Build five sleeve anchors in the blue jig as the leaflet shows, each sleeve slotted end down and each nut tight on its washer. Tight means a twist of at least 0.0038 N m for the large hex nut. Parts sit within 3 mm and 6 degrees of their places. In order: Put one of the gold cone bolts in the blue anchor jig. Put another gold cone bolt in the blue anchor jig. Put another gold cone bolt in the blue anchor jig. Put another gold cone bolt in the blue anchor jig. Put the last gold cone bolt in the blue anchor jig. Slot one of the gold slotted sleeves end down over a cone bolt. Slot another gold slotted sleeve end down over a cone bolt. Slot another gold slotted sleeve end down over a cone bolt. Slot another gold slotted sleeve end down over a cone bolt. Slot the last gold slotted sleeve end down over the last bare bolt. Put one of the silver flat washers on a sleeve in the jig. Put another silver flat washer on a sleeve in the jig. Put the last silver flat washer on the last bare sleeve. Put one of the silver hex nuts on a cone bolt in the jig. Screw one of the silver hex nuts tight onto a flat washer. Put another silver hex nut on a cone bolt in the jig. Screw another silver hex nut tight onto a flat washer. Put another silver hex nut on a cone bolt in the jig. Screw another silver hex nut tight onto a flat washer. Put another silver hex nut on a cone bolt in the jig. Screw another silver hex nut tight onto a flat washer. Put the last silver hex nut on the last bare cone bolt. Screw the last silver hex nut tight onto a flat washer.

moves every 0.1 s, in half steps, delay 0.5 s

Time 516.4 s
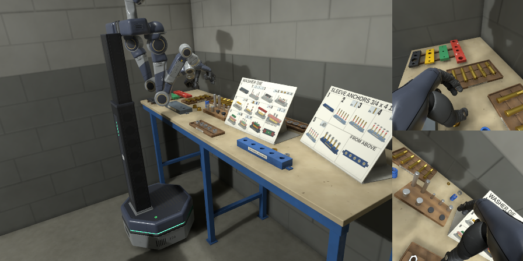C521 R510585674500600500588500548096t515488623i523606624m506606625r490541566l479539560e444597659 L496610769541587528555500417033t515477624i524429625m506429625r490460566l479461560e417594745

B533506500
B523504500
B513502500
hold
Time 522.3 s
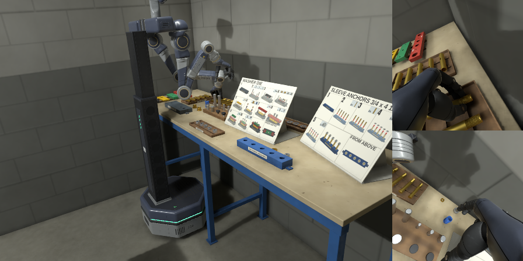C521 R538585697500600500588500548096t515488623i523606624m506606625r490541566l479539560e475597684 L538642799522597514555500417012t515469626i524443626m507441626r490460566l479461560e464587771

L496488501t507459478m500520489r500500497
L496482501i491514493r500500497l500500498
L496478499t508462479m502523486r500500497l500500498
L495478497t504470482i495511495m502522488l500499498
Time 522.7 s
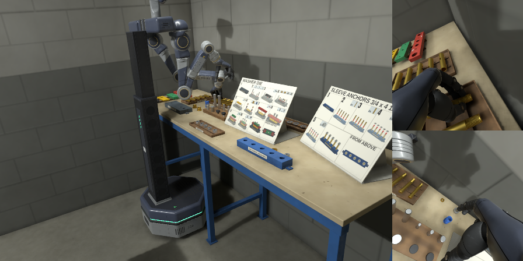C521 R539585697500600500588500548096t515488623i523606624m506606625r490541566l479539560e475597684 L538642799522597514555500417007t514466624i529447624m505442625r490460563l479461557e464587771

L496478499t505478486i497515493m501511494r500499498l500499498
L496480499t505477486
L496486501t499509506i499500502m501498504r500500508l500501507
L496490501i503500502m502497504
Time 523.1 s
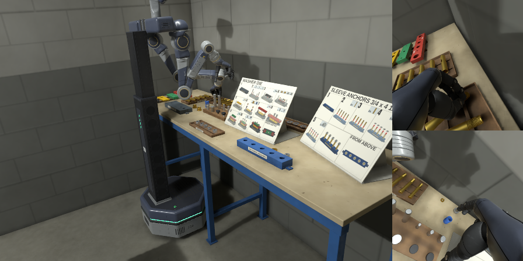C521 R538585697500600500588500548096t515488623i523606624m506606625r490541566l479539560e475597684 L537639799522597514555500417000t515451620i524450623m504447623r490460560l479461554e463587771

Lt501507505i503503501m502499503
Lt501497499i499507497m501503498r499499501
Lt502481490i495515493m500511493r500499498l500499498
Lt504472483i494520490m499515490r500500497l501500497
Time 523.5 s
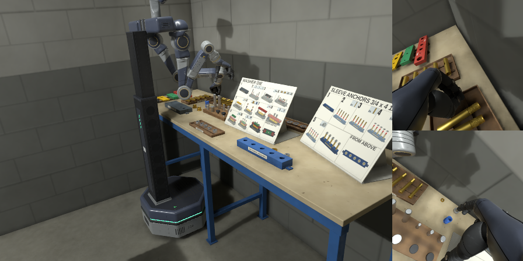C521 R538585697500600500588500548096t515488623i523606624m506606625r490541566l479539560e475597684 L537635798521597514555500417000t514449619i520448624m504451621r491460558l479460552e463588771

Lt504469480i494521490m497517490r500500498l501500498
L497500497t502478487i496517492m497513492
L497502495498496500500t501497498i499505497m500501498r500500502l500500502
L496504491497494503500t500514502i501495499m501491501
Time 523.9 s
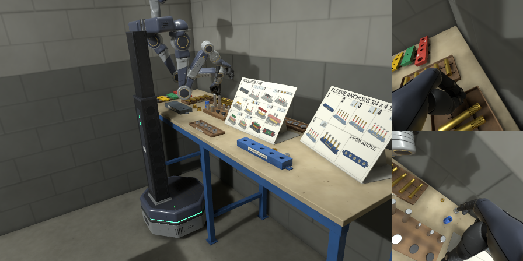C521 R538585697500600500588500548096t515488623i523606624m506606625r490541566l479539560e475597684 L537634798521597514555500417000t516451622i525447626m506450624r490460565l479461559e463588771

L497506488497492505500t500513503i502499499m501493502r500500502
L499508486497488505500t499519504i500493500m500488502r500500501l500500501
L496510484497488505500t499512502i500496500m500493501r500500501l500500501
L497510486497490503500t500509500i500493500m500492500
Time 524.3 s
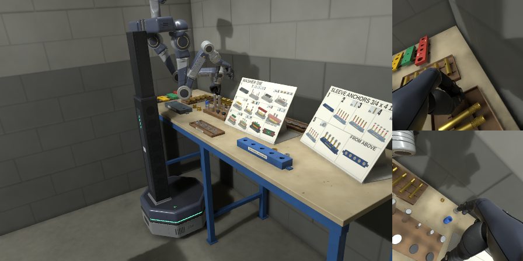C521 R538585697500600500588500548096t515488623i523606624m506606625r490541566l479539560e475597684 L536634798521597514555500417000t515450621i521446626m505451624r490460563l479461557e463588771

L498510490497492503500t500503500i500497500m500497500
L497508495t500504500i500496500m500497500
L496508499
hold
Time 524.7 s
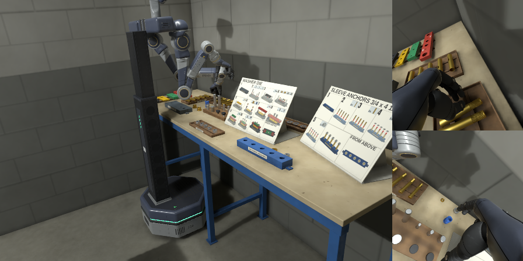C521 R539585697500600500588500548096t515488623i523606624m506606625r490541566l479539560e475597684 L536637795516598513562500422011t515466624i523440625m506440625r490460566l479461559e467585769

L495502503
L493500504
L493500506
L492500508
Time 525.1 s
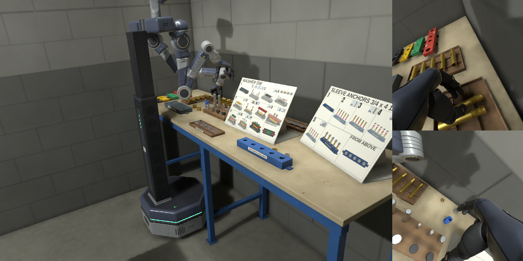C521 R539585697500600500588500548096t515488623i523606624m506606625r490541566l479539560e475597684 L536639793514598512565500424019t515470624i523436625m506436625r490460566l479461559e469584769

L492498508
L492498508
L492498508
L491498506
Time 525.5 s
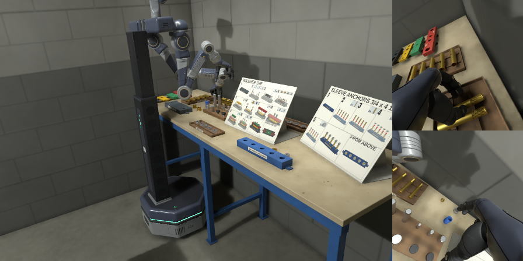C521 R538585697500600500588500548096t515488623i523606624m506606625r490541566l479539560e475597684 L535639794514598512565500424021t515471624i523435625m506436625r490460566l479461559e468584769

L491498506
L493496506
L495496503
L496496501t500499500
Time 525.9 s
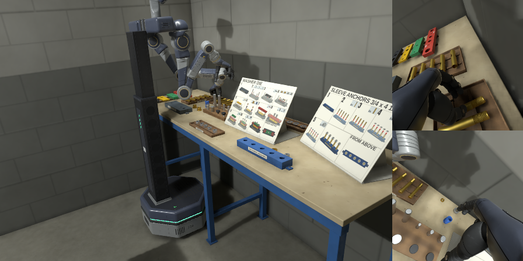C521 R538585697500600500588500548096t515488623i523606624m506606625r490541566l479539560e475597684 L534639796514598512565500424021t515472624i523435625m506436625r490460566l479461559e466585770

L498494500
hold
hold
hold
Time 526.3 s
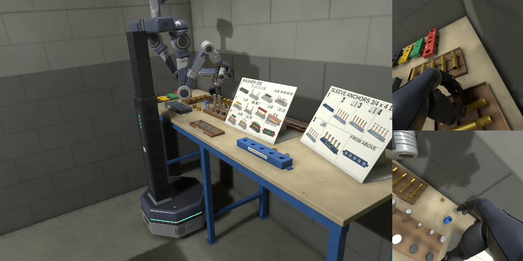C521 R538585697500600500588500548096t515488623i523606624m506606625r490541566l479539560e475597684 L533639797514598512565500424022t515472624i523435625m506436625r490460566l479461559e466586770

L498498499
L500498498
L501498496499498502500t500495499i500502499m500502499r500500499l500500499
L503498493497498503500t500499500i500502500m500501500r499500500l500500501
L502498491497500503500t500497500i500501500m500501500r500500499l500500499
L504498491497500503500t500501501m500500501r500500501l500500501
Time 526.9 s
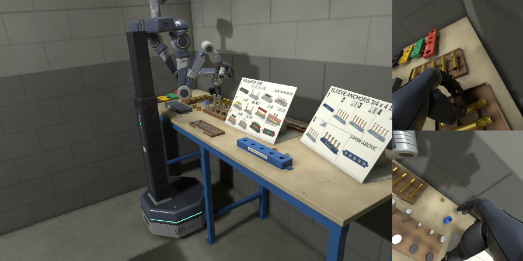C521 R538585697500600500588500548096t515488623i523606624m506606625r490541566l479539560e475597684 L533638797514598512565500424021t515471624i523435625m506436625r490460566l479461559e465586770

L504498491499500502500t500498500m500501500r501500500l500500499
L502500491499500502500t500501500i500499500m500499500r500500501l500500501
L503502493499500502500i500500501m501500500
L501506496m500500501
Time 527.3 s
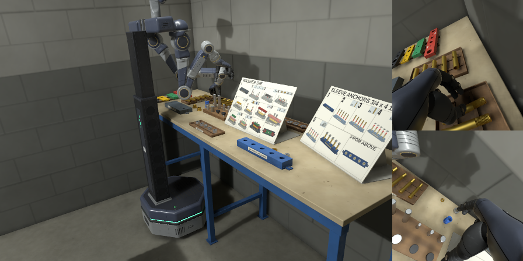C521 R538585697500600500588500548096t515488623i523606624m506606625r490541566l479539560e475597684 L534638796513599511566500425017t515469624i523437625m506437625r490460566l479461560e467585769

L500510498i500501500
L498510500
L496508501m500500499
L496508501
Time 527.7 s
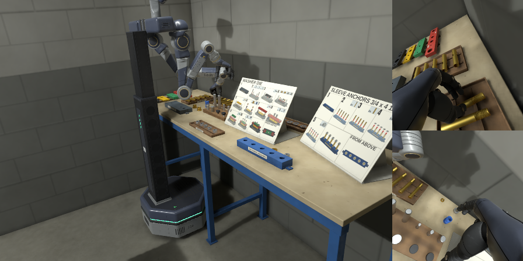C521 R538585697500600500588500548096t515488623i523606624m506606625r490541566l479539560e475597684 L534638794511599510566500425016t515468624i523436625m506437625r490460566l479461559e469583769

L496510501
L498508500
L496506501
L497504503
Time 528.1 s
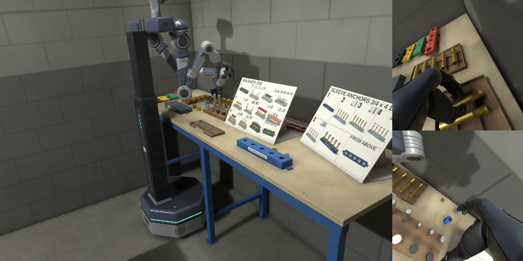C521 R538585697500600500588500548096t515488623i523606624m506606625r490541566l479539560e475597684 L535640793510599509566501425017t515470624i523437625m506437626r490460566l479461560e470583769

L497504503
L496504501
L496504501
hold
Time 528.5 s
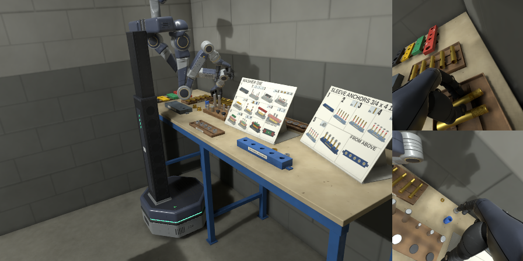C521 R538585697500600500588500548096t515488623i523606624m506606625r490541566l479539560e475597684 L535642793510599509566500425017t515469624i523437625m506437625r490460566l479461560e470583769

hold
Lt499501500i500504500m500503500
L498500500m500504500
Li500505500m500504500
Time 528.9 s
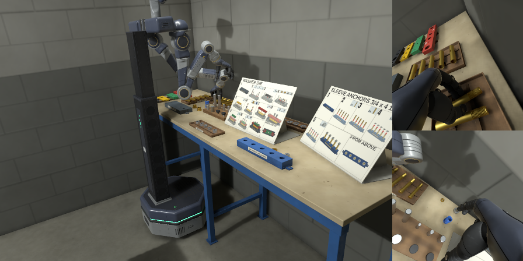C521 R538585697500600500588500548096t515488623i523606624m506606625r490541566l479539560e475597684 L535643793510599509566500425018t515470624i523437625m506437625r490460566l479461560e470583769

Lt500501500i500505500m500504500
Li500505500m500504500
Li500500499m500504500
L500500498i500499499m500504500
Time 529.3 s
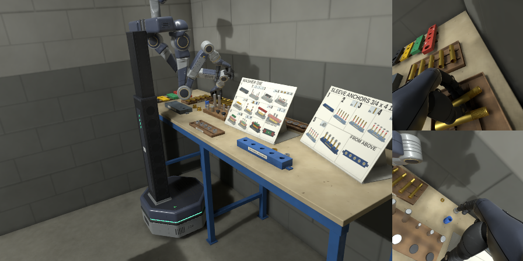C521 R538585697500600500588500548096t515488623i523606624m506606625r490541566l479539560e475597684 L535643793510599509566500425017t515470624i524438625m506437625r490460566l479461560e470583769

Lm500505500
Lt500495499i499504500m500501499r500500499l500500499
Lt500489498i499507499m500503498r500500497l500500497
Lt501484496i499508498m499505497l501500497
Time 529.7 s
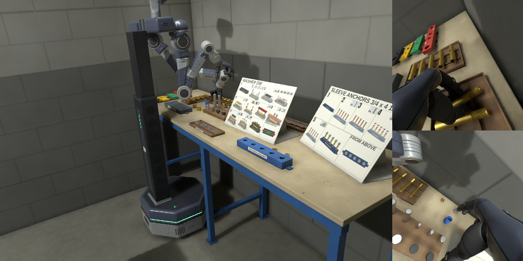C521 R538585697500600500588500548096t515488623i523606624m506606625r490541566l479539560e475597684 L535643794510599509566500425013t515471624i524443626m506443625r490460566l479461560e470583769

Lt501486496m499506497r500500497
L496498501t501486496i498508497m499507497r500500497l501499497
L496496501r500500497
L496494501r500500497l500500498
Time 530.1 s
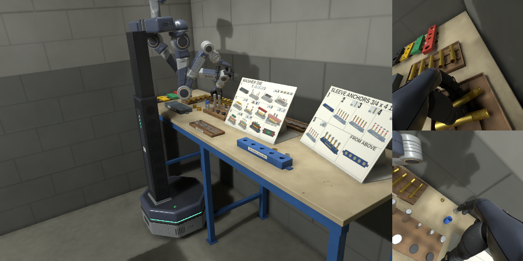C521 R538585697500600500588500548096t515488623i523606624m506606625r490541566l479539560e475597684 L535643793510599509566501425013t515471624i524442625m507445626r490460566l479461560e471583769

L498492500r500500497l500500498
L498488500
L496486501r500499497l500499498
L496484501
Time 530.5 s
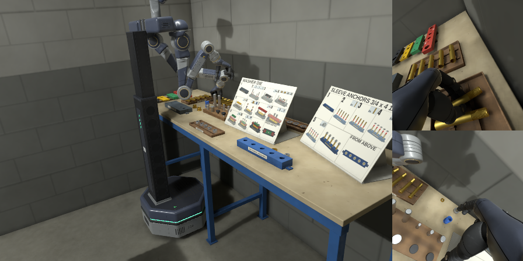C521 R539585697500600500588500548096t515488623i523606624m506606625r490541566l479539560e475597684 L535643793510599509566500425010t515469624i524444625m506445625r490460563l479461556e471583769

L496480501
L496478499r500499499l500499499
L493478497
L495480497
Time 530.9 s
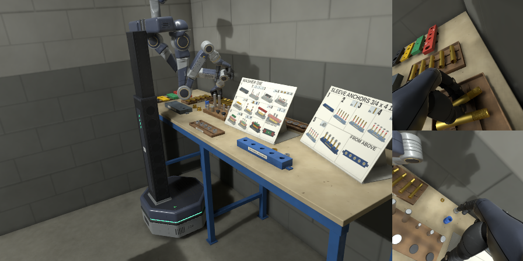C521 R538585697500600500588500548096t515488623i523606624m506606625r490541566l479539560e475597684 L535642793510599509566500425010t515469624i523444625m506445625r490460559l479460553e470583769

L496484499i499508497r499499499
L498488500
L498492500
hold
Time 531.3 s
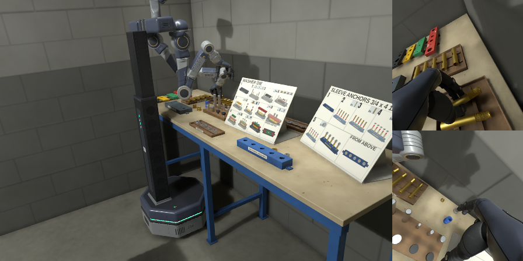C521 R538585697500600500588500548096t515488623i523606624m506606625r490541566l479539560e475597684 L534638793510599509566500425010t515469624i523444625m506445625r490459557l479459552e469583769

hold
hold
hold
L494492501499500496500
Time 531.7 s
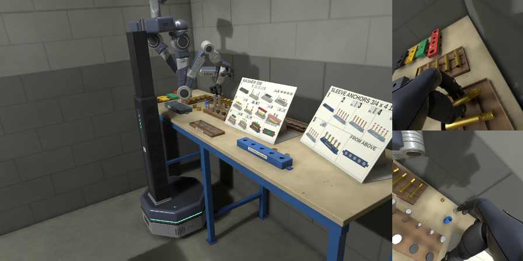C521 R538585697500600500588500548096t515488623i523606624m506606625r490541566l479539560e475597684 L534635793510599509566501425010t515469624i524444625m506445625r490458556l478458551e469584769

L491486504498502492500
L487478507499506488500
L484470512502506483500
L477466518501508479500
Rt500501500 L472466523500510475500
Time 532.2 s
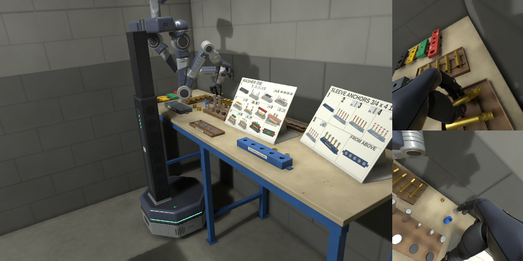C521 R539585697500600500588500548096t515488623i523606624m506606625r490541566l479539560e475597684 L534635793510599509566500425010t515469624i524444625m506445625r490458556l478458551e469584769

R497500505500502500500 L469472528501510471500
R498504511502506500500t500502501i500498501m500497500 L467476532501510469500
R502508516503514497500 L464480537501512469500
R504512524505520497500t500504501i500495501m500496500 L464484539501512471500
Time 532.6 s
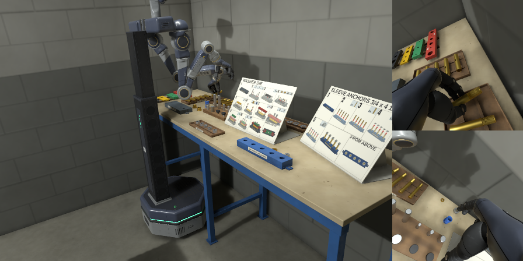C521 R538585697500600500588500548096t515488623i523606624m506606625r490541566l479539560e475597684 L532629795521597509562493422010t515469624i524444625m506445625r490458556l478458551e462588770

R503516532508524498500t500507502i500497501m500499500r500500499l500500499 L462486540501510471500
R507520537508528498500t500517503i500493502m500494501r500500497l500500498 L462486538501510469500
R507522539508532498500t500504500i501496500m500495500r500499500l500500499 L464486537501512469500
R505522540509532496500t500500499r500500501l500500501 L464486539501512469500
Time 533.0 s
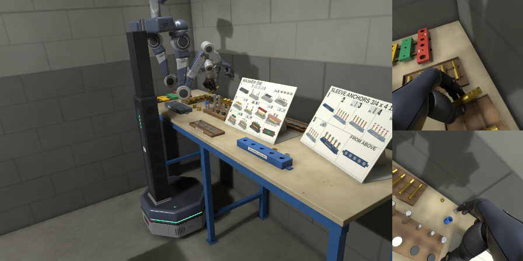C521 R539586699500600501590500545096t515489623i523605625m506605625r490541566l479539560e474597683 L526623801543590506553480417010t515469624i524444625m506445625r490458556l478458551e446595773

R505522540509532496500t500497498m501496499l500500501 L464484539501512469500
R505522538510532498500t500501499i500498499m501495500 L464484539501510469500
R507522539510532498500t500504500i500497500m500495500 L464486539501510469500
R507522539510532498500t500505500i500493500m500495500 L466486539503512469500
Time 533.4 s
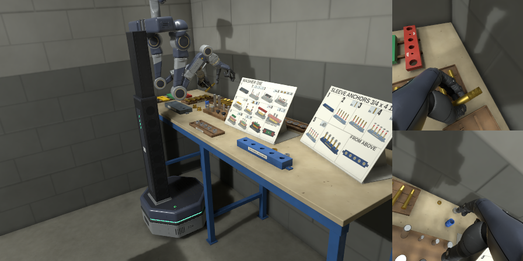C521 R541590706502600506597497526083t515501626i523599627m506600626r490540565l479539559e466597679 L519620810563578501539470413010t515469624i524444625m506445625r490458556l478458551e427597774

R507522539510532498500t500505500i500496500m500495500 L469488534502510473500
R505522538510532498500t500504500i500493500m500495500 L474488529501508477500
R505522538509532496500t500505500i500496500m500495500 L480492521502506483500
R505524540510530498500t500505500i500496500m500495500 L488496511502502489500
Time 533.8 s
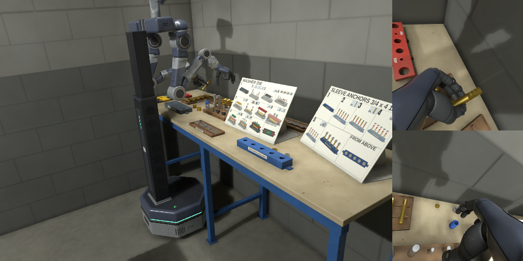C521 R542595715506599512600494501079t515500624i524595626m507594625r490540566l479539560e463596674 L512616819579561495523463410010t515469624i524444625m506445625r490458556l478458551e408595772

R507522539510530498500i500496500m500495500 L495496503
R507522537508532498500t500504500i500492500m500495500
R505522540508532498500t500504500i500496500m500495500 L498498499
R505522540510532498500t500508500i500495500m500495500
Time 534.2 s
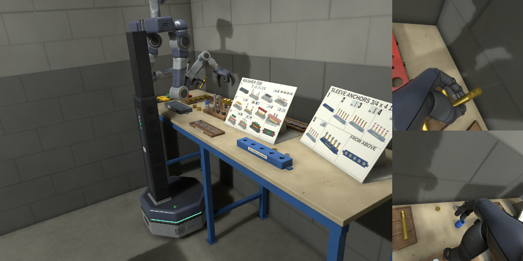C521 R545600725511598517597493476067t515505624i524588626m506588625r490540566l479539560e467596675 L507613826589545489509460409010t515469624i524444625m506445625r490458556l478458551e397591768

R507522539510532498500t500504500i500495500m500495500
R507522539510532498500t500507500i500495500m500495500
R507520539510530498500t500504500i500494500m500495500
R505520540510530498500t500507500i500494500m500495500 Lt503485496i498508497r500499500
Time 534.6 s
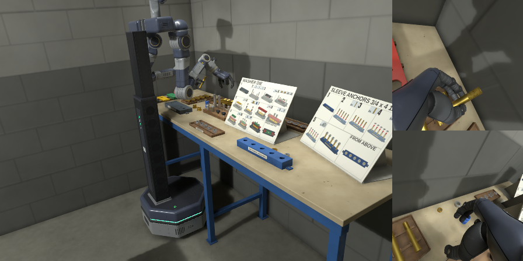C521 R547606734518597519588493453056t515511624i524581626m506582625r490540566l479539560e474597679 L506613827590542489508460408010t515469624i524444625m506445625r490458556l478458551e395590768

R506524536508528500500t500504500i500494500m500495500
R507528531505524503500t500504500i500494500m500495500
R510532526501518504500t500504500m500496500
R513536520497512507500t500502500m500499500
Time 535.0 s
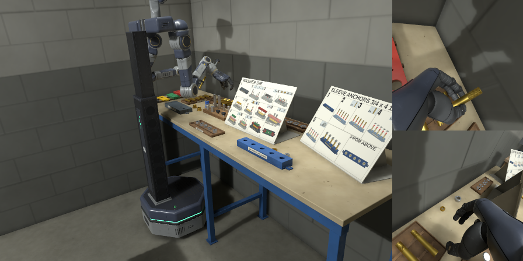C521 R549611743525595521574495432043t515518624i524576626m506575625r490540566l479539560e482597687 L506613827590542489508460408010t515469624i524444625m506445625r490458556l478458551e394590768

R516540515496506511500t500511497i499494498m500495498r500500498l500500499
R517544512493502514500t500502500i500500499m500499500r499500500l501500500
R518546508491500512500t500507498i500497499m500496499r500500499l500500499
R518544508493500512500t500497501i500503501m500502501r500500501l500500501
